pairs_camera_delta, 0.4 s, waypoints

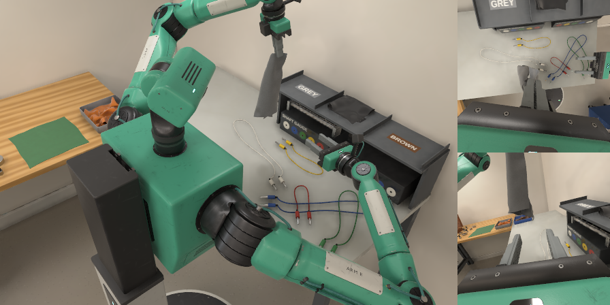R 279 -39 1270, -53 -52 67, 85 -32 42, 46. L 158 -317 1251, 20 70 68, 38 59 -72, 2. Base. Camera 1891, 0 -77 -64

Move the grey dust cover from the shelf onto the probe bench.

R: position x=-22 y=-8 z=+7 rotation rx=-0.1 ry=+1.1 rz=+1.0 | L: position x=-1 y=-2 z=-6 rotation rx=-0.1 ry=-10.9 rz=-8.6 grip=-2 | base forward=+0 left=+0 turn_left=+0.0
